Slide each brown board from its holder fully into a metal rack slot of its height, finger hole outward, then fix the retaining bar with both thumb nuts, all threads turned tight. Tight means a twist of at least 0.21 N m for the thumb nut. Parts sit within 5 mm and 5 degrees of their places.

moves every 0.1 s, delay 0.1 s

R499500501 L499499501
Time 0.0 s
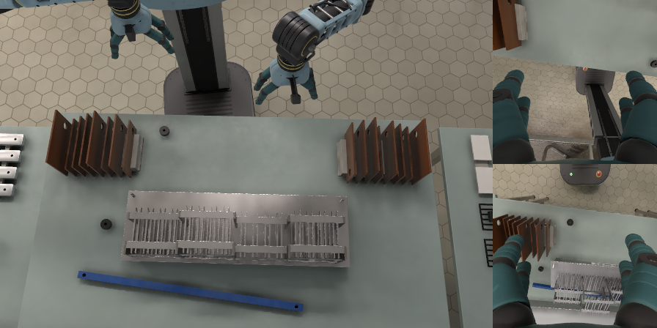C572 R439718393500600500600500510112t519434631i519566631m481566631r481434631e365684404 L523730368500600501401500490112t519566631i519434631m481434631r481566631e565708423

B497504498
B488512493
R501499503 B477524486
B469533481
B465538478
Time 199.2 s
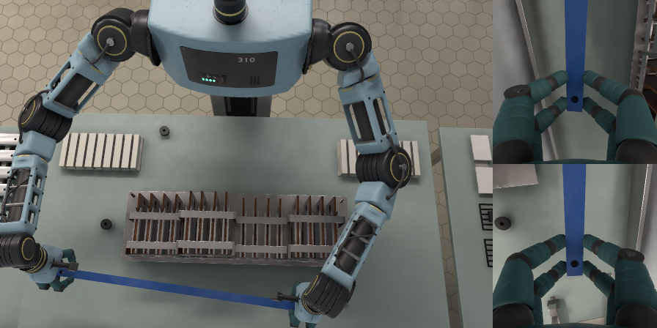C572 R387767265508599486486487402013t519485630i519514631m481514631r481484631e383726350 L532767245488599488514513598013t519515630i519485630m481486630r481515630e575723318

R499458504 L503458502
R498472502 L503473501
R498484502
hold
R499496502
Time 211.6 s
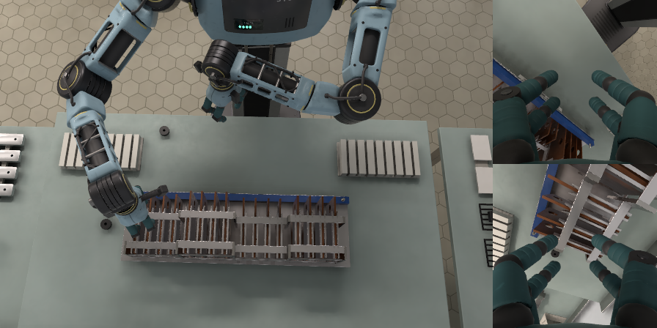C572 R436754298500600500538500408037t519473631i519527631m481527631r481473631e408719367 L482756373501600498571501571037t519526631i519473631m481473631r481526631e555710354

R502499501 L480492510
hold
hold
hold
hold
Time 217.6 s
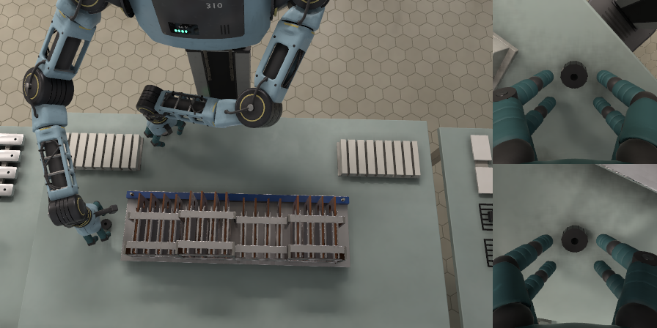C572 R392811301500600499532499405048t519468631i519532631m481532631r481468631e379736375 L437812374500600499578501562048t519532631i519468631m481468631r481532631e508730358

L501502501
hold
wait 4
R501499500
hold
R502499500
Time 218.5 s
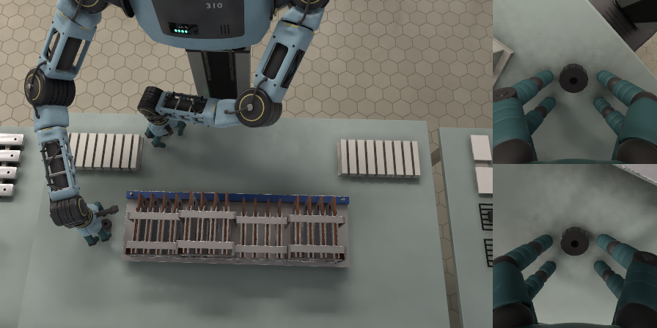C572 R391812301500600499532499405048t519468631i519532631m481532631r481468631e379736374 L437813374500600499578501562048t519532631i519468631m481468631r481532631e508731358

hold
hold
hold
R500499502500501500500t500512500i500488500m500488500r500512500 L501499500t500488500i500512500m500512500r500488500
L501499499
Rt500508500i500492500m500492500r500508500 Lt500492500i500508500m500508500r500492500
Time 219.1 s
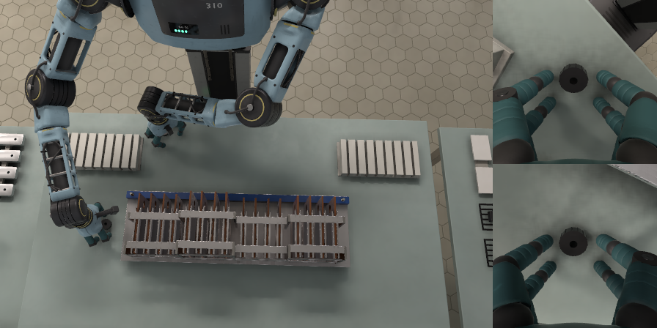C572 R392812300500600499531499405038t519473631i519527631m481527631r481473631e379736374 L437812374500600499578501562037t519526631i519473631m481473631r481527631e508731358

Rt500503500i500494499m500494499r500506499 Lt500497499i500506499m500506499r500494499
Rt500506498i500489497m500490497r500510497 Lt500494498i500511497m500510497r500490497
Rt500509497i500484495m500486495r500514495 Lt500490497i500515495m500514495r500485495
Rt500509497i500486495 Lr500488496
Rt500510497i500484495m500492497r500508497 Lt500490497i500515495m500508497r500492497
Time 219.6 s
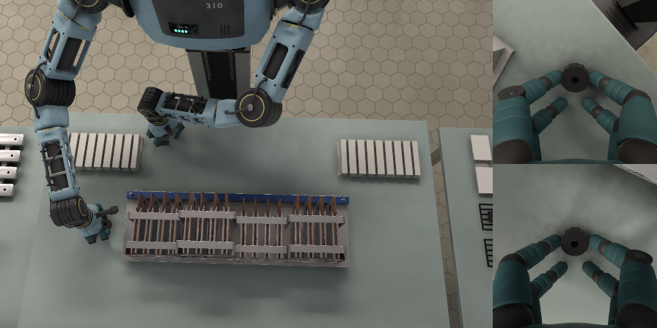C572 R391812301500600499531499405027t519479630i519522631m481512628r481488628e379736374 L437812373500600499578501562025t519521630i519479631m481488628r481512628e508731358

Rm500496499r500504499 Lm500504499
Li500514496m500501501r500499500
Lt500492498i500513496m500499501r500501501
Li500512496m500498501r500502501
R501497501t500509498i500486496m500501501r500499501 L501497500t500494499i500511497m500497501r500503501
R502493502i500487496 L501492500i500510498m500496502r500504502
